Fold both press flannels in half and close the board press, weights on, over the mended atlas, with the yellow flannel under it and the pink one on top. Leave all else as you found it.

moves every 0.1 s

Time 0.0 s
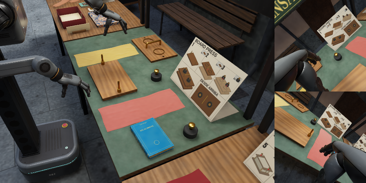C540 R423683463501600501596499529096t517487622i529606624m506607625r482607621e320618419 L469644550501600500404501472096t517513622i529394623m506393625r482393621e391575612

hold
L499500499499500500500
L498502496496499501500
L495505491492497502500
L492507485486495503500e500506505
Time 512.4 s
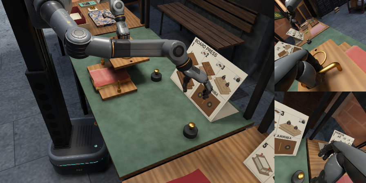C540 R561656435501600501597499478064t516507624i527587625m506587625r484587621e447598435 L474673566492600496455500589000t517461622i524448625m506451623r487447620e445564652

L479498474
L480499475
L481499475500500501500
L481500475
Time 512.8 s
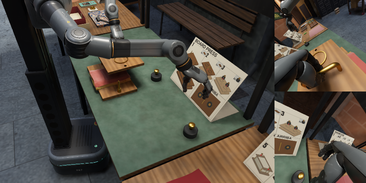C540 R561656435501600501597499478064t516507624i527587625m506587625r484587621e447598435 L465674556491599495454500589000t517461622i524448625m506451623r487447620e451566646

L483502476
L484503479
L486504482
L488504485
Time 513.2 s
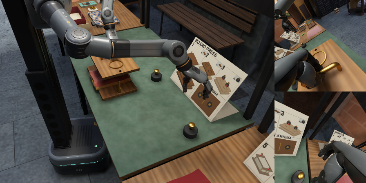C540 R561656435501600501597499478064t516507624i527587625m506587625r484587621e447598435 L459677547491599495454500589000t517461622i524448625m506451623r487447620e456570639

L491503489i498524488m500503498r500502499
L493502491
L494500493
L496499496
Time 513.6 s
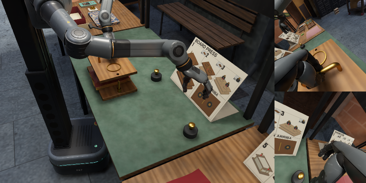C540 R561656435501600501597499478064t516507624i527587625m506587625r484587621e447598435 L456679543491599495454500589000t517461622i524448625m506451623r487447620e459573636

L497498498
hold
hold
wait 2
L500498500
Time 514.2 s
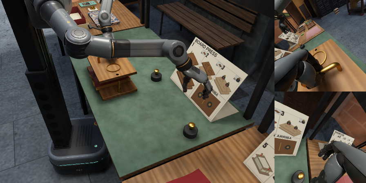C540 R561656435501600501597499478064t516507624i527587625m506587625r484587621e447598435 L456679543491599495454500589000t517461622i524448625m506451623r487447620e459574635

L500500500
L500502500500499500500
L500503500500499501500
L500503500
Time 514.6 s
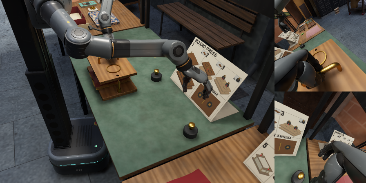C540 R561656435501600501597499478064t516507624i527587625m506587625r484587621e447598435 L456681543490599495453500588000t517461622i524448625m506451623r487447620e459576635

L500503500
L500503500
L500502500
L499502500500499500500
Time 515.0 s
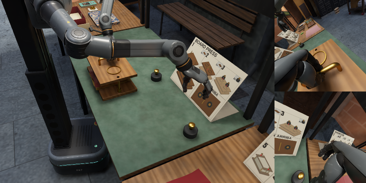C540 R561656435501600501597499478064t516507624i527587625m506587625r484587621e447598435 L456683543490599495453500588000t517461622i524448625m506451623r487447620e459578635

L499502500
L499503500
L500503500
L500503500
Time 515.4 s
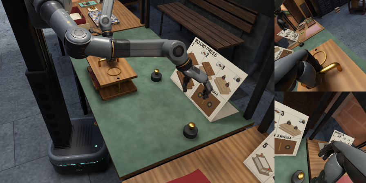C540 R561656435501600501597499478064t516507624i527587625m506587625r484587621e447598435 L456686543490599495452500588000t517461622i524448625m506451623r487447620e459581635

L500502500
L499502500
L499502501
L499503501
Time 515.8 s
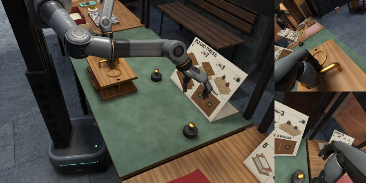C540 R561656435501600501597499478064t516507624i527587625m506587625r484587621e447598435 L456688543490599495452500588000t517461622i524448625m506451623r487447620e458583635

L499503500
L499503500
L500502500i498525487m500502499e502500497
L500502500
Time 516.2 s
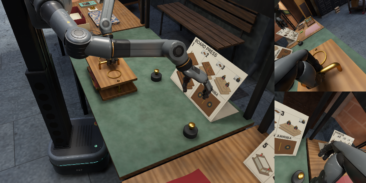C540 R561656435501600501597499478064t516507624i527587625m506587625r484587621e447599435 L456691543490599495452500588000t517461622i524448625m506451623r487447620e458585635

L500501500
L499500500
hold
hold
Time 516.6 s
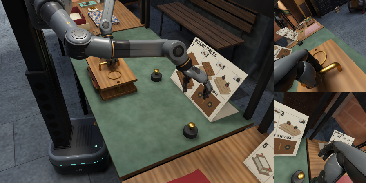C540 R561656435501600501597499478064t516507624i527587625m506587625r484587621e447599435 L456692543490599495452500588000t517461622i524448625m506451623r487447620e458586635

L500497500
hold
hold
hold
L499498500
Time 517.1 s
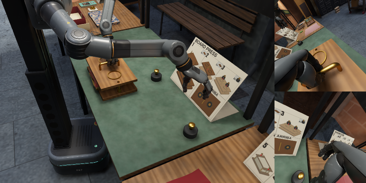C540 R561656435501600501597499478064t516507624i527587625m506587625r484587621e447599435 L456692543490599495452500588000t517461622i524448625m506451623r487447620e458586635

L499500500
L500502500
L500502500
L499502500
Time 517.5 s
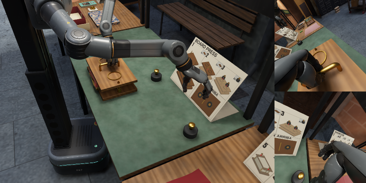C540 R561656435501600501597499478064t516507624i527587625m506587625r484587621e447599435 L456694543490599495452500588000t517461622i524448625m506451623r487447620e458588634

L499502500
L499502500
L500501500
L500501500
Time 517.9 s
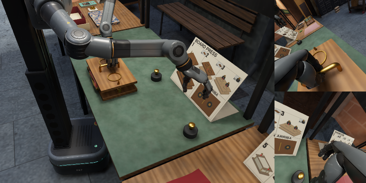C540 R561656435501600501597499478064t516507624i527587625m506587625r484587621e447599435 L456696543490599495452500588000t517461622i524448625m506451623r487447620e458590634

L500502500
L499502500
L500501500
L500501500
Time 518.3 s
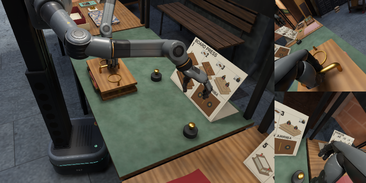C540 R561656435501600501597499478064t516507624i527587625m506587625r484587621e447599435 L456698543490599495452500588000t517461622i524448625m506451623r487447620e457592634

L500502500
L499502500
L500502500
L500502501
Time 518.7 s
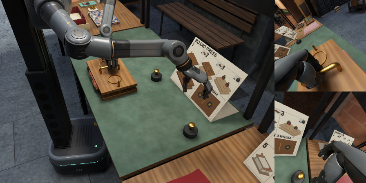C540 R561656435501600501597499478064t516507624i527587625m506587625r484587621e447599435 L456700542490599495452500588000t517461622i524448625m506451623r487447620e457594634

L499502501
L500497500i498524488m500507496
hold
L500497500
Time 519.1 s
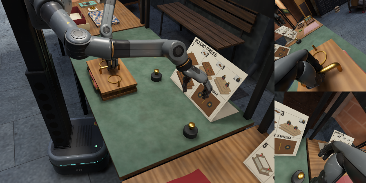C540 R561656435501600501597499478064t516507624i527587625m506587625r484587621e447599435 L456700543490599495452500588000t517461622i524448625m506452623r487448620e457594634

hold
hold
hold
L499498500
L499502500t506476489i498519491m500504497r500501500
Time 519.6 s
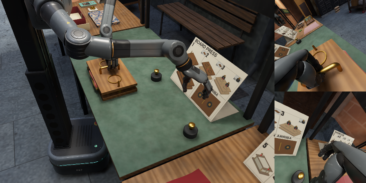C540 R561656435501600501597499478064t516507624i527587625m506587625r484587621e447599435 L456700543490599495452500588000t517461622i524448625m506452623r487448620e457594634

Lt502492497i499507497m500501499
L499501501t500501500i500499500m500499500r500499500
Lt500501500i500498500m500498500r500498500
Lt500502500i500498500m500498500r500497500
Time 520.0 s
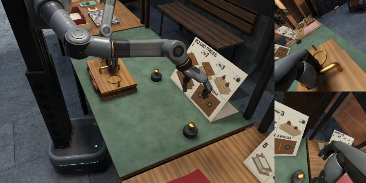C540 R561656435502600501597499478064t516507624i527587625m506587625r484587621e447599435 L456700543490599495452500588000t517463622i524447625m506451623r487447620e457594634

Lt500502500i500498500m500497500r500497500
Lt500506500i501493500m500492501r499494500
Lt500507501i501491500m500489502r499493501
Lt500505501m500490502
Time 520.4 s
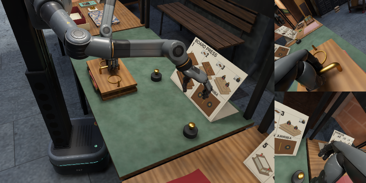C540 R561656435501600501597499478064t516507624i527587625m506587625r484587621e447599435 L456700543490599495452500588009t517468623i525441625m506444623r486441620e457594634

Lt500501501i500496500
Lt500501500i500497500m500496500r500497500
Lt500506500i501493500m500492500r499492500
hold
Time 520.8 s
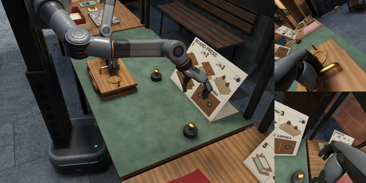C540 R561656435501600501597499478064t516507624i527587625m506587625r484587621e447599435 L456700543490599495452500588016t517470623i525436625m506437624r486437621e457594634

hold
Lm500498500
Lt500501500
Lt500502500i500498500m500498500r500498500
L500499500t500508500i501493500m500493500r499493500
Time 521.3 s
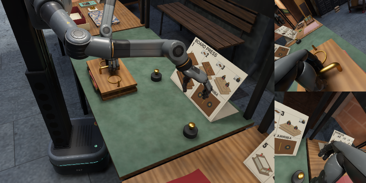C540 R561656435502600501597499478064t516507624i527587625m506587625r484587621e447599435 L456700543490599495452500588030t517476623i526430625m506430625r485429621e457594634

Lm500493500r499493500
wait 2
Lm500499500
hold
L500499500
